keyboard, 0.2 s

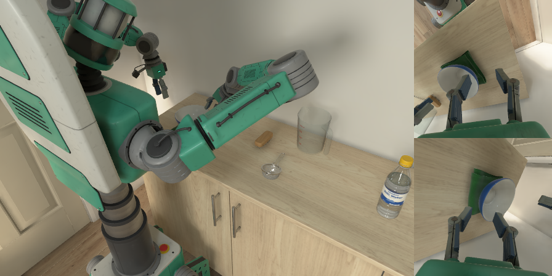R -26 703 1113, -47 81 36, -64 -59 48, 44. L -238 678 1234, 12 99 -8, -58 14 80, 50. Base. Camera 837, -4 60 80, 100 7 0

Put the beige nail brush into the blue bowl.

R> d44 f1 s12 k4 l6 z7
